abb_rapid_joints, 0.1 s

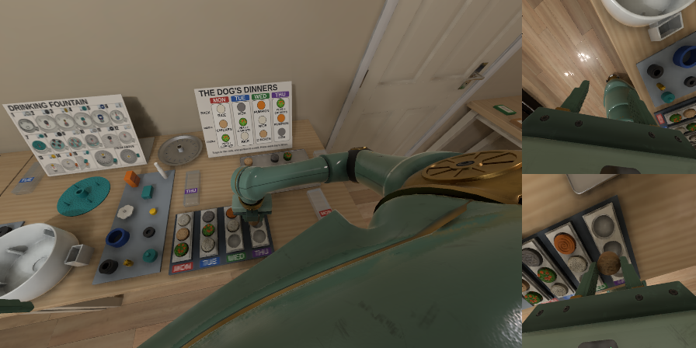R joints 39 38 -71 121 87 -117 144, 301 -143 83, -1 0 -100, -51 -86 0, 39. L joints 103 81 -125 112 -121 79 -147, 349 432 160, 0 0 -100, 40 -91 0, 69. Torso joints 458. Base. Camera 94 -40 636, 50 -32 -80, -54 -84 0
T_ROB_R: MoveAbsJ [39.1,38.4,-70.7,121.4,86.7,-117.3,143.7], vmax, fine, tool0;
T_ROB_R: g_MoveTo 39.2;
T_ROB_L: MoveAbsJ [103.3,81.4,-124.8,112.2,-120.7,79.0,-146.5], vmax, fine, tool0;
T_ROB_L: g_MoveTo 68.8;
Set_torso [457.7];
Set_base [0.0,0.0,0.0];

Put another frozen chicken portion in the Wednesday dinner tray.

T_ROB_R: MoveAbsJ [39.7,29.7,-73.8,118.3,86.2,-121.3,146.3], vmax, fine, tool0;
T_ROB_R: g_MoveTo 35.1;
T_ROB_L: MoveAbsJ [103.1,81.4,-124.8,112.1,-120.6,78.7,-146.5], vmax, fine, tool0;
Set_torso [458.6];
